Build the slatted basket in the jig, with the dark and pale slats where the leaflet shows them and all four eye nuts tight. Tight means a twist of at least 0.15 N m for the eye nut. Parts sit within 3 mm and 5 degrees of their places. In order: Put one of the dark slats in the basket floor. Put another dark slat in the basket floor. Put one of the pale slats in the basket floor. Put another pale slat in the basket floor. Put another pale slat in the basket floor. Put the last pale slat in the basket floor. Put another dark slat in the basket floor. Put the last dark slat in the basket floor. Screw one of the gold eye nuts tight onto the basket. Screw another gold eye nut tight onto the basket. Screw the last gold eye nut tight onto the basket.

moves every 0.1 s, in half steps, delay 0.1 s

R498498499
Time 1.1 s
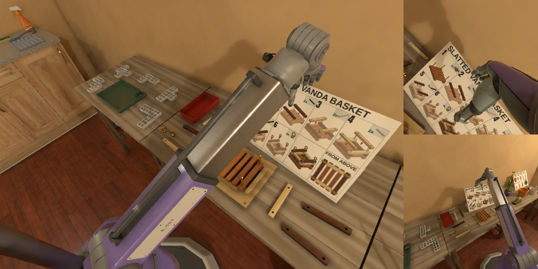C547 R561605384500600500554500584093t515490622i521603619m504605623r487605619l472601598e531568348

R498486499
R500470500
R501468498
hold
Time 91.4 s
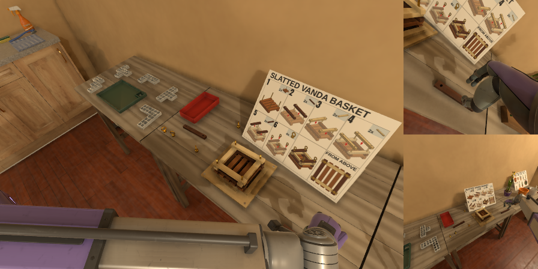C547 R554658295501600500572499569032t515524622i524571623m507571623r492532578l482532570e511603273

hold
R498500499
R494516498499502502500
R488534499
R489544502
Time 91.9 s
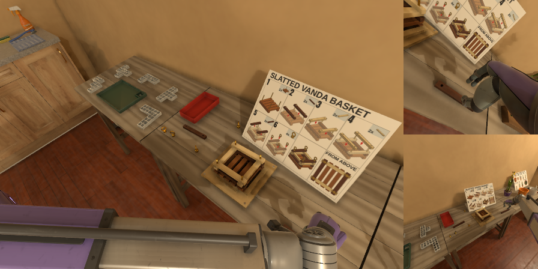C547 R553660295501600500573500569032t515524622i524571623m507571623r492532578l482532570e511604274

R492546504502502501500t500501500i500495500m500498500
R496538505t500505500m500495500
R496532502500500500500m500495500
R497516500t500501500i500497500m500499500
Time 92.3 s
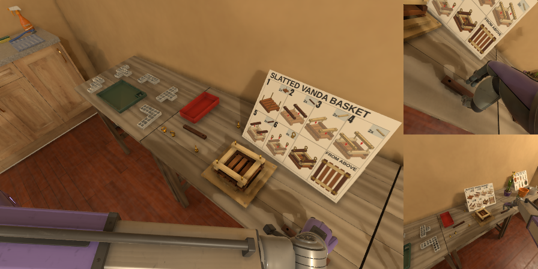C547 R552669295500600500573500568027t515526622i524567623m507569623r492532578l482532570e510613274

Rt500506498i500496499m500497499r500499498l501500499
Rt500502500i500500499m500499500r500500499l500500501
Rt500501500i500501500l500500501
Ri500499500
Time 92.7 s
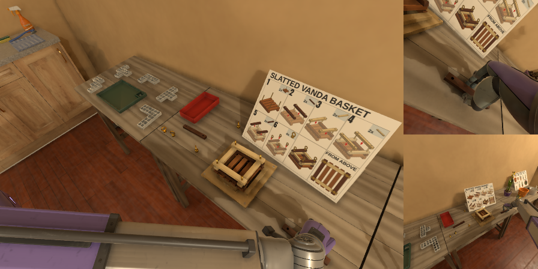C547 R551672295500600500573500568018t515531621i524563623m507566622r492531578l482532570e510615274

R500500500t500503500i500497500m500496500
R498502499t500504500i500496499m500495500
R497502500i500496499m500495500
Rt500499500i500501500m500499500
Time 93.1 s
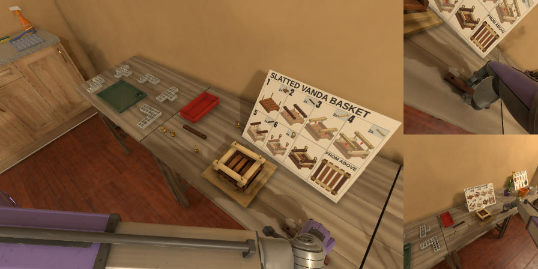C547 R551672295500600500573500568016t515532622i524562623m507563623r492532578l482532570e510615274

Rt501504499i499500500m500498499r500499499l501500499
Rt501508498i499498500m499497499r500499496l501499497
Rt501506498i500498500l502499496
Rr500499496l502499496
